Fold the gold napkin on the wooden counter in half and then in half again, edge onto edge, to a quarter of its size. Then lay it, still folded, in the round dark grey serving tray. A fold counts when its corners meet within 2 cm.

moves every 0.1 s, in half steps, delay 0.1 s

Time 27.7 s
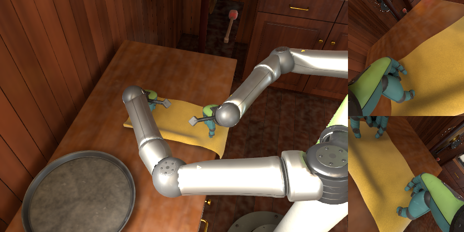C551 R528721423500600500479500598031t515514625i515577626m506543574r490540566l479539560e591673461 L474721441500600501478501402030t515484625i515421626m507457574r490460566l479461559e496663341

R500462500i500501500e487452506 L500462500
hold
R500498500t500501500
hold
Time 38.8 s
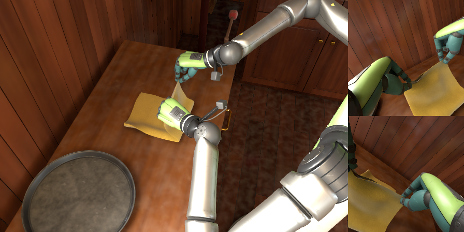C551 R500690454466593510410464526000t514538625i517551626m506545563r490542556l478542551e611635487 L491689418479579558575551458000t514464625i517449626m507455563r490457556l478458551e514686296

R457520513497500488500 L456518515490490469500
R457522513497500488500 L455522516490490469500
R462522513498502490500e464502470 L457522513489492470500e481492535
R475514509498502495500 L475512507494496481500
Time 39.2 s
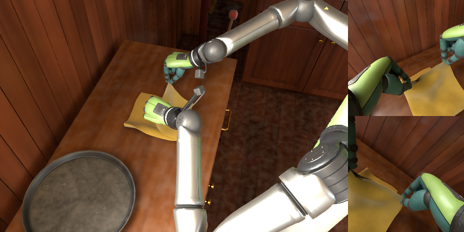C551 R491694457475596508407474527000t514538625i517551626m506545563r490542556l478542551e603635481 L482693420495586552588529461000t514464625i517449625m507455563r490457556l478458551e510685304

L492502501498498495500
R500500500
L500500500
hold
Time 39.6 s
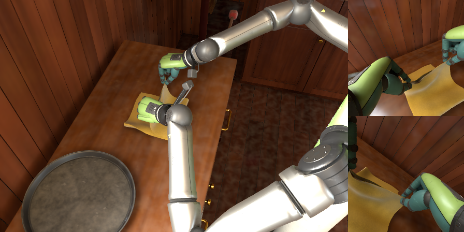C551 R488696458477597507407476528000t514538625i517551626m506545563r490542556l478542551e600635478 L479695421501587549590520462000t514464625i517449625m507455563r490457556l478458551e508684306

hold
hold
hold
hold
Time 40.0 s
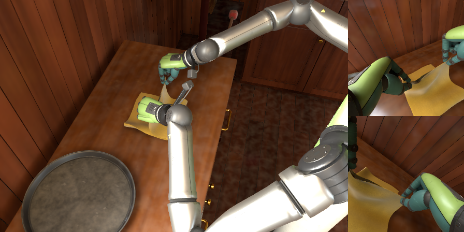C551 R488696458477597507407476528000t514538625i517551626m506545563r490542556l478542551e600636478 L479695421501587549590520462000t514464625i517449625m507455563r490457556l478458551e509684306

hold
hold
hold
hold
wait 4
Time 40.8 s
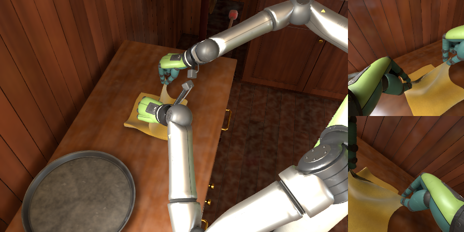C551 R488696458477597507407476528000t514538625i517551626m506545563r490542556l478542551e600636478 L479695421501587549590520462000t514464625i517449625m507455563r490457556l478458551e509684306

hold
hold
hold
hold
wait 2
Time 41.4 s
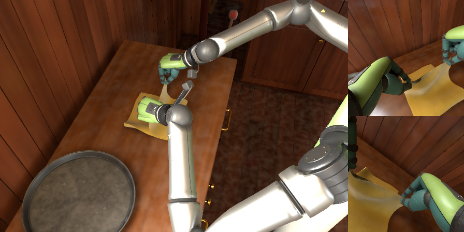C551 R488696458477597507407476528000t513538625i517551626m506545563r490542556l478542551e600636478 L479695421501587549590520462000t514464625i517449625m507455563r490457556l478458551e509684306

hold
hold
hold
hold
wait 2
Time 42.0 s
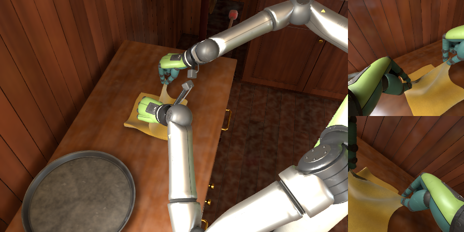C551 R488696458477597507407476528000t513538625i517551626m506545563r490542556l478542551e600636478 L479695421501587549590520462000t514464625i517449625m507455563r490457556l478458551e509684306

hold
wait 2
R479520507500498500500 L478520510498496490500
R458540515 L454540519494492481500
R451552518500498500500 L446550520492490477500
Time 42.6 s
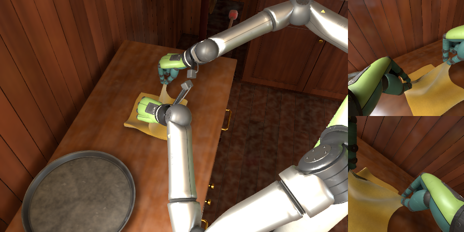C551 R486697459477597507407476527000t513538625i517551626m506545563r490542556l478542551e599637477 L477696422503587548591518463000t514464625i517449625m507455563r490457556l478458551e508685308

R457548517501498502500 L453548517493492479500
R461546516501498502500 L456546515493492479500
R462546513e474554466 L458546515494492481500
R467544510500498500500e478560466 L464544512495492485500
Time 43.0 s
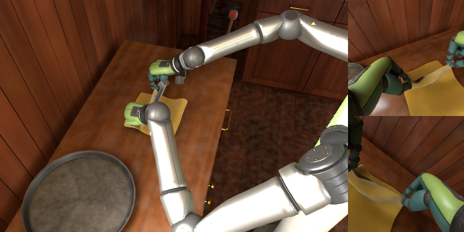C551 R476708462477597506406476526000t513538625i517551626m506545563r490542556l478542551e592646470 L467707426515589544595500469000t514464625i517449625m507455563r490457556l478458551e507687317

R474540510e482556466 L472542511496494486500
R478536510501498502500e484548465 L477536508498494490500
R484532507e488540468 L481530506497496493500
R491520504 L488518503
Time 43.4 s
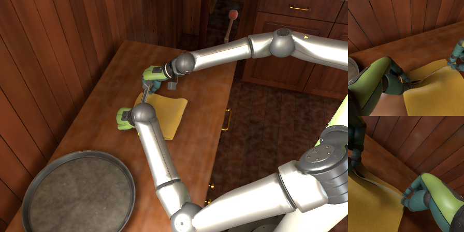C551 R470717464477597506406477525000t512538625i517551626m506545563r490542556l478542551e587658462 L460716428523588543596488473000t514464625i517449625m507455563r490457556l478458551e507689323

L496506502499498498500
hold
hold
hold
